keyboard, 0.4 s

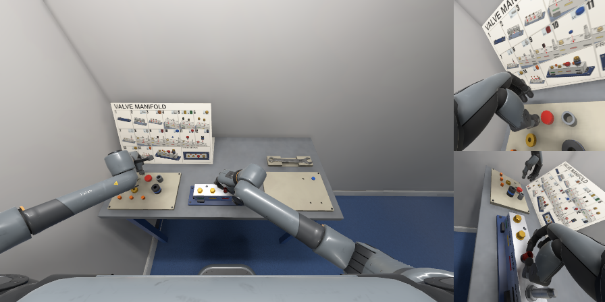R -5 683 327, 0 100 -1, -79 0 62, 4, tips 17 31 107, 25 58 109, 6 45 63, -13 42 57. L -394 652 417, 0 100 1, 50 1 -86, 38, tips 16 -19 123, 26 -74 125, 6 -74 125, -13 -41 66. Base. Head 0 52. Camera 752, 0 78 62, 100 0 0

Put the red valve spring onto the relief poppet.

R> a1 f2 w1 x4
